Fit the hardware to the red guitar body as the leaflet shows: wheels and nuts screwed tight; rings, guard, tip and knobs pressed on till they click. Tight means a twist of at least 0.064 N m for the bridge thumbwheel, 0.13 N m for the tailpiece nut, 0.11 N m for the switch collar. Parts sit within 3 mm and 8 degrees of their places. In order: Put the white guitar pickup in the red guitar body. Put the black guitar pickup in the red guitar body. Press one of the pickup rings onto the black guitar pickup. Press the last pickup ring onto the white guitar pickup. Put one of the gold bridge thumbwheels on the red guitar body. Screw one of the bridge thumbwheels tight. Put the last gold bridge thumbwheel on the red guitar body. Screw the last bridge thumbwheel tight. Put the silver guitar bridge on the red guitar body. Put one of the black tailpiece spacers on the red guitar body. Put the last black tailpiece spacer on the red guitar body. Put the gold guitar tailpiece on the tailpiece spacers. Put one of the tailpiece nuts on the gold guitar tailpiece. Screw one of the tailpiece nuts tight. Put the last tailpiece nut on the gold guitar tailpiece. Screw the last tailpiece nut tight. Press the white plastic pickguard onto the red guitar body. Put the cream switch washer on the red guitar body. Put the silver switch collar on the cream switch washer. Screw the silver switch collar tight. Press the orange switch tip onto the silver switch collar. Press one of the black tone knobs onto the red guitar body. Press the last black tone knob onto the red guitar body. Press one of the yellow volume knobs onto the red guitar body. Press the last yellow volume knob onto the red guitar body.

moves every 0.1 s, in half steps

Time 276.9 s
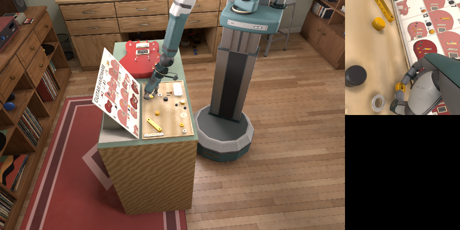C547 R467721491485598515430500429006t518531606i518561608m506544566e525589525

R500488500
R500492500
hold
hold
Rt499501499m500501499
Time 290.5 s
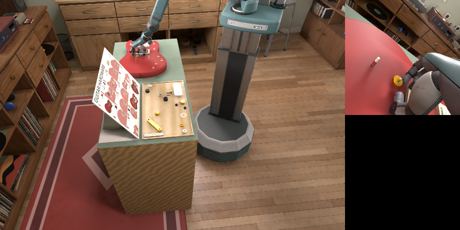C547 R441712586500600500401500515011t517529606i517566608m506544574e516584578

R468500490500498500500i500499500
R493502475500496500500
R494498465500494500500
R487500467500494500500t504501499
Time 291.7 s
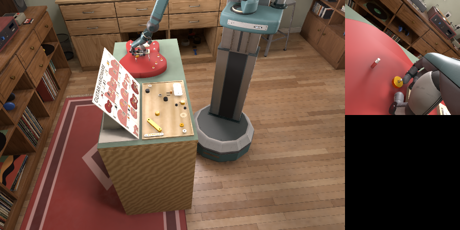C547 R441712586500600500401500515012t517528606i517566608m506544574e516584578

R470500491501498501500
R495502473500494500500
R493498466500494500500
R486500468500494500500t503502499
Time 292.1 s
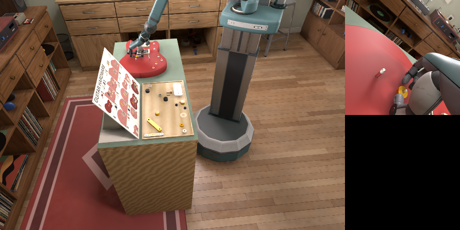C547 R439712581501600500401501512014t517526607i517565608m506544574e515586576

R508500477t502503499
R538498489
R533498509500502500500
R508500524500504500500
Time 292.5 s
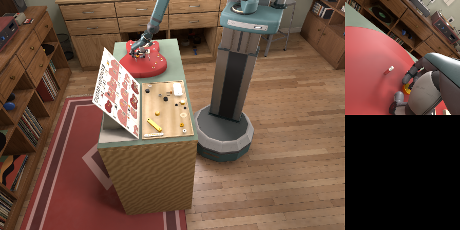C547 R443712580500600500401500511011t518529606i518566608m506544574e516583575

R504502534500506500500t500499500
R511502538500508500500i500499500
R494500527
R466500510
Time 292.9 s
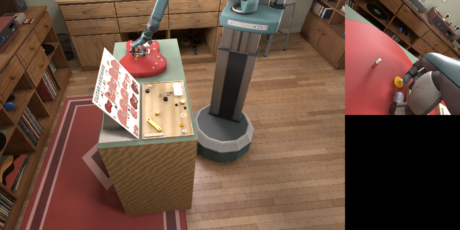C547 R441712586500600500401500515012t518528606i517566608m506544574e516584578

R468500490500498500500
R493502475500496500500
R492500471500494500500t502502499
R488500472500494500500
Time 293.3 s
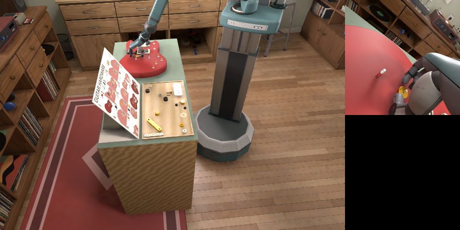C547 R439712582501600500401501512013t518526607i518566608m506544574e515586576

R508500480t501503499
R536500490t500503499
R529498507500502500500t500501500
R505500524500504500500
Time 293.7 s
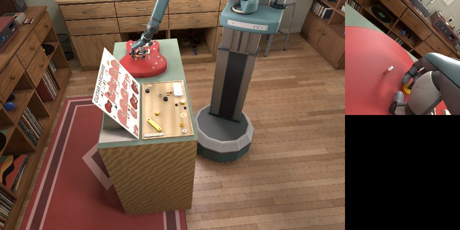C547 R442712580500600500401500511011t518529606i518566608m506544574e516583575

R490502532500506500500
R492502536500506500500t499499500
R497500524500504500500
hold
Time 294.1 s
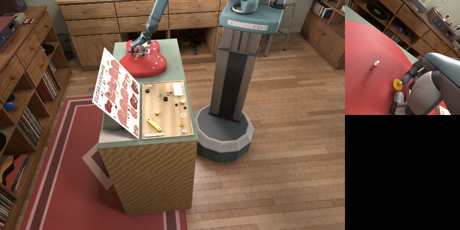C547 R441712586500600500401500515011t517528606i518566608m506544574e516585578

R501500499
hold
R497500500
R486500503
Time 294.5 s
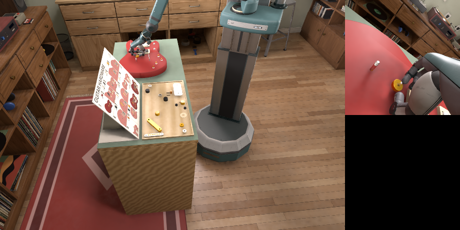C547 R441712586500600500401500515012t517528606i518566608m506544574e516585578

R479500505
R490500493
R499498477499496501500t501501500
R494500468500494500500t503501499
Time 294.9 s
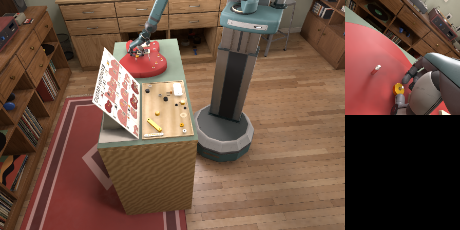C547 R439712584500600500401500513013t515527607i518566608m506544574e515586578

R486498471
R506498481t503502499
R532498492
R529498507
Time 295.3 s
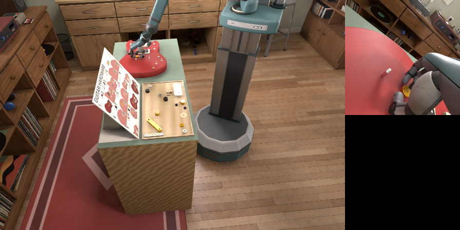C547 R442712580500600500401500512012t518528606i518566608m506544574e516584576

R508500521500504500500t499500500
R504502531500506500500
R511502532500506500500i500498499
R491500524
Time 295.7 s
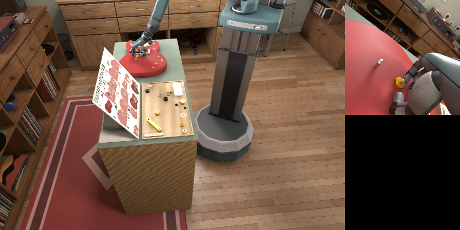C547 R443712586500600500401500515012t517528606i517567608m506544574e516583578

R468500511
R473500491500498500500
R495502476500496500500
R493498469500494500500
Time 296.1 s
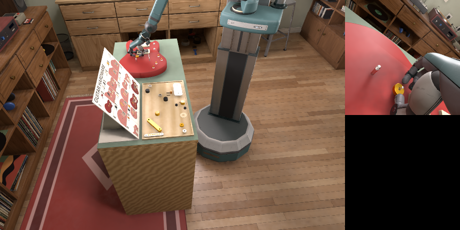C547 R439712584500600500401500513013t515527607i518566608m506544574e515586578

R486498471500494500500t503502499
R506498479
R531498490t503504498
R527500509500502500500t501502499
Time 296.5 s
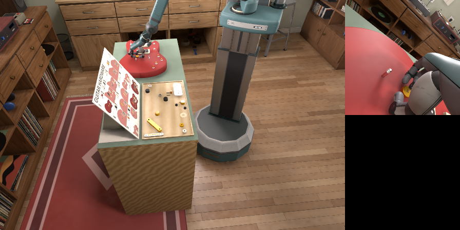C547 R442712580500600500401500511011t518529606i518566608m506544574e516584575

R508500524500504500500t499500500
R505502530500506500500t499499500
R515502533499506499500
R505500524
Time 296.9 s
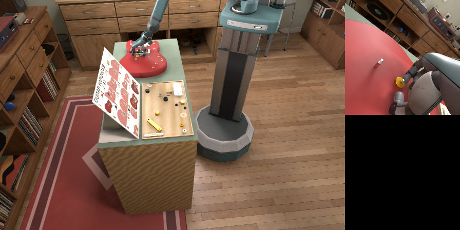C547 R443712585500600500401500515013t518528606i517568608m506544574e516583578

R488500510500502500500i500497499
R482500502
Ri499500500
Ri500501500
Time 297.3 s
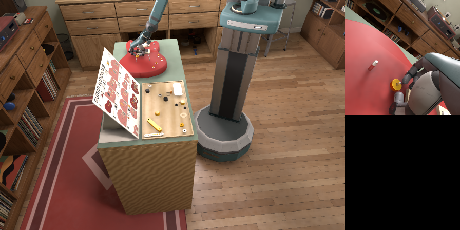C547 R441712587500600500401500515012t518528606i517566608m506544574e516585579

hold
R500500500
R487500502
R480500501i500499500
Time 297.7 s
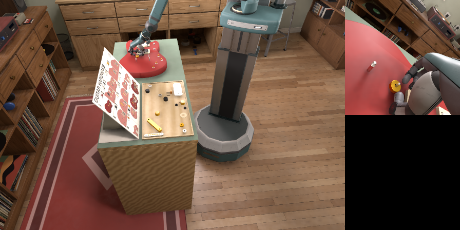C547 R439712587500600500401500515012t518528606i517566608m506544574e516585579

R491500489500498500500
R500498476500496500500
R496500469500494500500
R487500469500494500500t504501500
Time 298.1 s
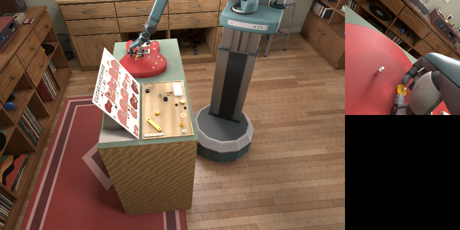C547 R439712582501600500401501512013t516527607i517566608m506544574e515586577

R506498479
R531498490t502503499
R527500509500502500500
R507500522500504500500t499500500
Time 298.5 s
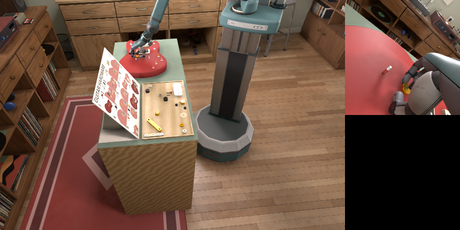C547 R442712581500600500401500512012t518529607i518567608m506544574e516583576

R506502532500506500500
R514502535500506500500
R505500524
R488500510500502500500i500497499
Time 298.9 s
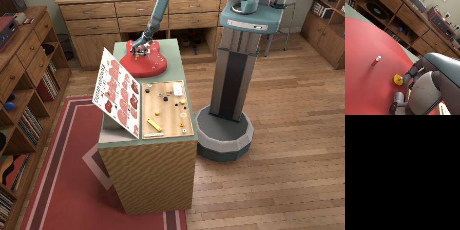C547 R443712587500600500401500515012t517528607i517566608m506544574e516584579

R483500504i500499500
R492500500
hold
hold
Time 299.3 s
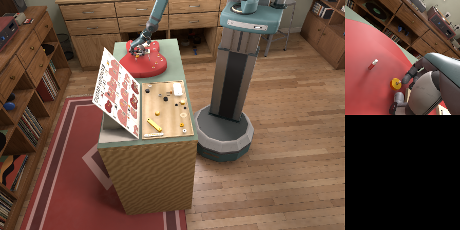C547 R441712587500600500401500515012t517528607i517565608m506544574e516585579

hold
R487502502
R477502501
R488500489500498500500
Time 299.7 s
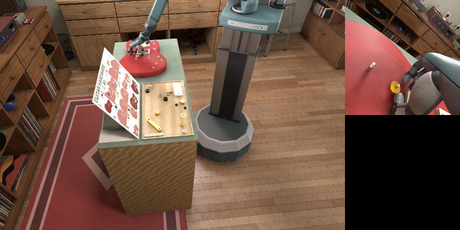C547 R439713587500600500401500515013t516527607i517565608m506544574e515586579

R502498474500496500500
R494500468500494500500t502501499i500501500
R487500469t504501499
R506498479t504502498
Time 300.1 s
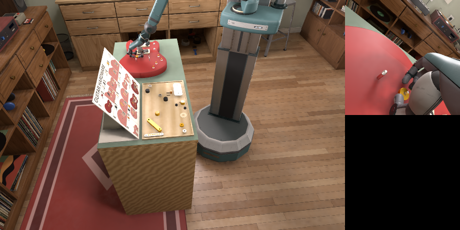C547 R439712581500600500401500512013t517526607i517566608m506544574e515586576

R531498490500498500500t503503498
R527500509500500500500
R508502524500504500500t499500500
R506502532500506500500
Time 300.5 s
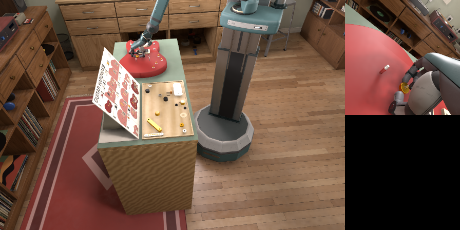C547 R442712583500600500401500513012t518529606i517568608m506544574e516584576

R513502533500506500500t499499501i500497499
R491500524500504500500
R466500510i500497499
R470500491500498500500i500499500
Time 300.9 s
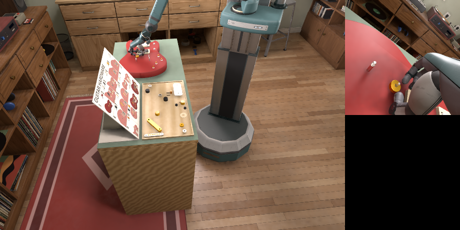C547 R439713587500600500401500515013t517527607i517565607m506544574e516585579

R495500476500496500500
R494498468500494500500i500501500
R487498469500494500500t504502499
R506498479
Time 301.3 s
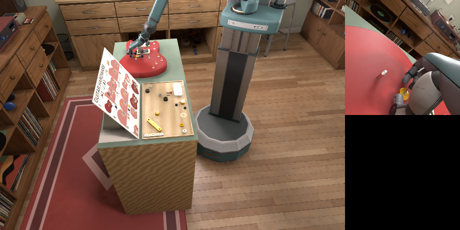C547 R439712581500600500401500511014t517526608i518566607m506544574e515586576

R531500490t503503498
R527500509500502500500t501502499
R509502522500504500500t499500500
R505502530500506500500i500498500
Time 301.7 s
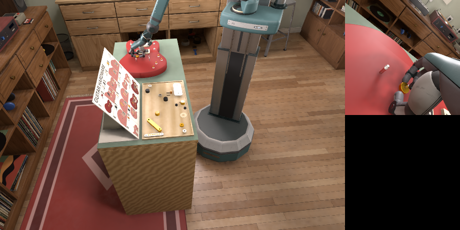C547 R442712582500600500401500512012t519529606i518568608m506544574e516584576

R514502532500506500500
R505500524500504500500i500497500
R486500512
hold
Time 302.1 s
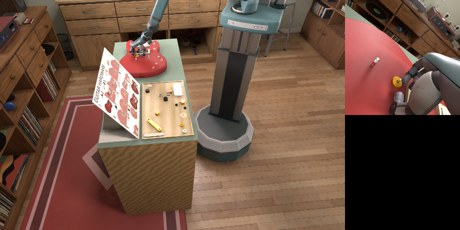C547 R441712587500600500401500515011t517528606i517565608m506544574e516584579

R492500500
Ri500501500
Ri500501500
R499500499
